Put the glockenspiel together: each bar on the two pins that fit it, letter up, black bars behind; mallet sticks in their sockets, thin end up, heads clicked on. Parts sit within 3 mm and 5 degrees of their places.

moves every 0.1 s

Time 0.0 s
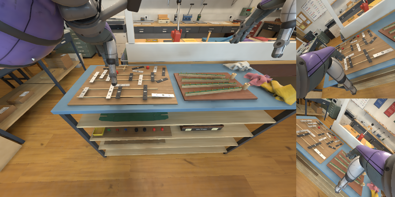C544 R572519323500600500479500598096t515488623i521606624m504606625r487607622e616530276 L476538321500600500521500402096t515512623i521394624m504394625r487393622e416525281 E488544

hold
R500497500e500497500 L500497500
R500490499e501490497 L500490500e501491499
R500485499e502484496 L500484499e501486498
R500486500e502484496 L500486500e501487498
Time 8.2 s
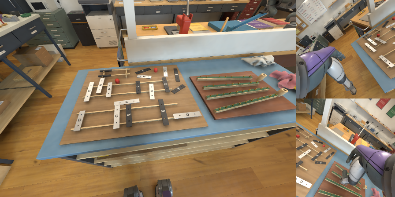C552 R576517321496600499486501599016t517525606i517568608m506544574r490540566e619527270 L383537280500600500514500401096t515512623i521394624m504394625r487393622e381526192 E492552

R482507504496501510500e498502503
R479508504494502512500e499503502
R474509504492502514500e498504504
R470510504491503516500e496507507
R467510504489503518500e495507508
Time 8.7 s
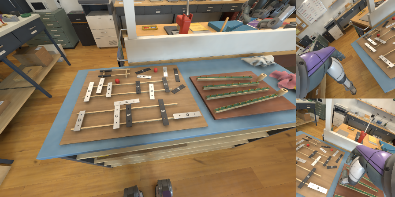C552 R564521323475596488489509599016t517525606i517568608m506544574r490540566e617529273 L383537280500600500514500401096t515512623i521394624m504394625r487393622e381526192 E492552

R463510502486504521500e495507507
R461509501484505522500e495507507
R458509500480507523500e493510510
R458508499477508524500e493512509
R457506497473509525500e492513509
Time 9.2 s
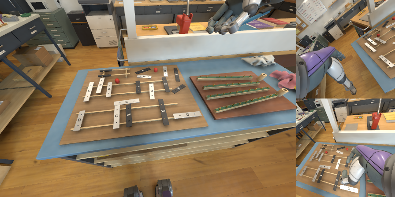C552 R542525322439572466490535593016t517525606i517568608m506544574r490540566e614533277 L383537280500600500514500401096t515512623i521394624m504394625r487393622e381526192 E492552

R456503497469511526500e492513508
R457502497465511525500e491514509
R457500498460512525500e490515509
R459499500455512524500e489517509
R462497503451512522500e489517508
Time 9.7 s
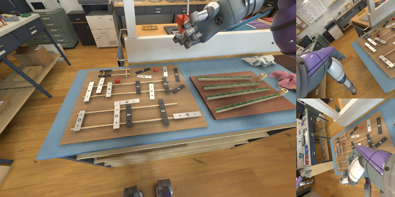C552 R518523321411509455480580556016t517525606i517568608m506544574r490540566e609541282 L383537280500600500514500401096t515512623i521394624m504394625r487393622e381526192 E492552

R465499506446512520500e488519507
R467501509441512518500e488520506
R470503513438510516500e487521505
R472507517435508515500e486522505
R473511520431507514500
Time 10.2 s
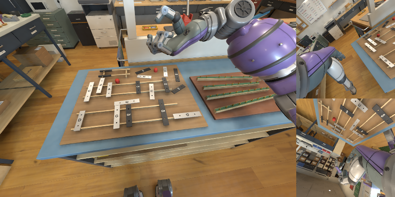C552 R503521327412454490457588478016t517525606i517568608m506544574r490540566e602551286 L383537280500600500514500401096t515512623i521394624m504394625r487393622e381526192 E492552

R473516524426505513500
R473516527425503514500
R470516532420501517500
R467514537418501519500
R464513540419501520500e469515512
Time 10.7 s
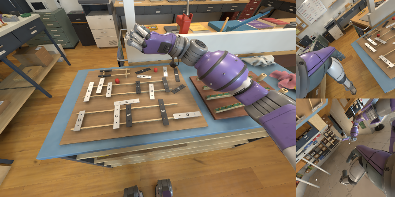C552 R487530346426475563443475422016t517525606i517568608m506544574r490540566e591563288 L383537280500600500514500401096t515512623i521394624m504394625r487393622e381526192 E492552

R462515536423501519500e468511513
R459523529426500517500e466509513
R455534519425498515500
R451541508426498511500
R450546497430498506500
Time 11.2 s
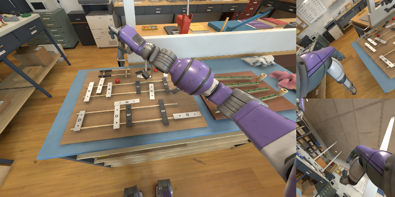C552 R466546358423540551462409514016t517525606i517568608m506544574r490540566e574567295 L383537280500600500514500401096t515512623i521394624m504394625r487393622e381526192 E492552

R451549489435500498500
R458548487444502488500e466481519
R469544490454505478500e468465524
R484539495463507472500e469455524
R497534496466511470500e469453520
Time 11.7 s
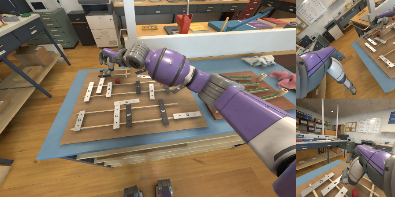C552 R448572352440580497453468582016t517525606i517568608m506544574r490540566e557556305 L383537280500600500514500401096t515512623i521394624m504394625r487393622e381526192 E492552

R506530494465517472500e468458514
R509527490461525475500e464465509
R509522486462532478500e462472504
R510517483466536479500e464476501
R514511484472537478500e466476499
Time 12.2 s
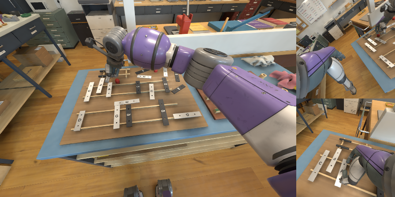C552 R452585344464585461496540591016t517525606i517568608m506544574r490540566e540540309 L383537280500600500514500401096t515512623i521394624m504394625r487393622e381526192 E492552

R518507488480536478500e471477498
R522502493488534478500e477479497
R526499498494532478500e483481496
R528496503500530479500e485482497
R529494506504528481500e489482498
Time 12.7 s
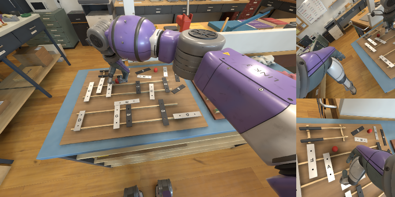C552 R463586341470587461556549567016t517525606i517568608m506544574r490540566e530529308 L383537280500600500514500401096t515512623i521394624m504394625r487393622e381526192 E492552

R529491507506526482500e492482497
R529489509508524483500e492484497
R526488508509522485500e491486498
R524488507509520487500e494487498
R522487506508518488500e495489497
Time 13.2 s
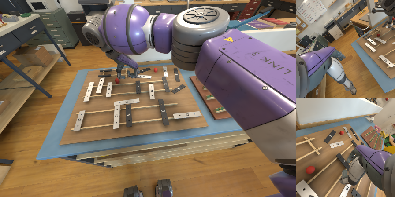C552 R479581346486598485592519535016t517525606i517568608m506544574r490540566e526521306 L383537280500600500514500401096t515512623i521394624m504394625r487393622e381526192 E492552

R519487506508515490500e495492498
R516489504507513491500e495494498
R513491503506510493500e496494499
R509492502505508495500e498493498
R506495502503505496500
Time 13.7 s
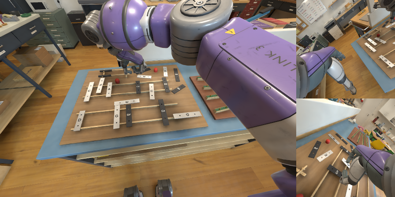C552 R487576348498600498599502515016t517525606i517568608m506544574r490540566e525518306 L383537280500600500514500401096t515512623i521394624m504394625r487393622e381526192 E492552

R504496501502503497500
hold
hold
hold
R500516500e501515502
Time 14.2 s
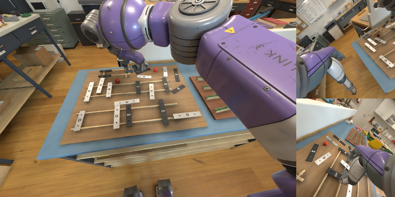C552 R488575349500600500599500512016t517525606i517568608m506544574r490540566e524517305 L383537280500600500514500401096t515512623i521394624m504394625r487393622e381526192 E492552

R500531500500500501500e502527504
R500540501e502532502
R500537501e499527500
R500524500
R500509499
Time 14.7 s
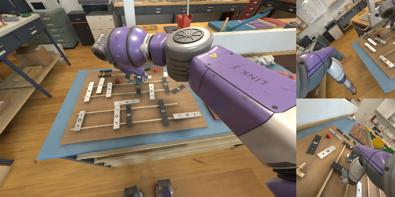C552 R488591349500600500599500512016t517525606i517568608m506544574r490540566e524530306 L383537280500600500514500401096t515512623i521394624m504394625r487393622e381526192 E492552

hold
hold
R500508499
R500515499500501500500e499515499
R499517499
